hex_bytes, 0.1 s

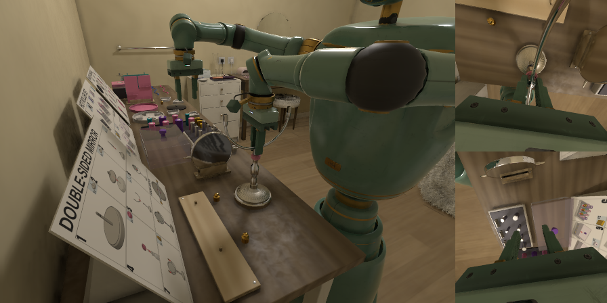R -140 206 833, 0 100 0, -88 0 -47, 45. L 85 288 588, 0 100 0, -36 0 93, 17. Camera 459, 1 45 89, 100 -2 0

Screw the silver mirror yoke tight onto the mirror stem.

8008008008008008009778008008008027FFA9AFFF
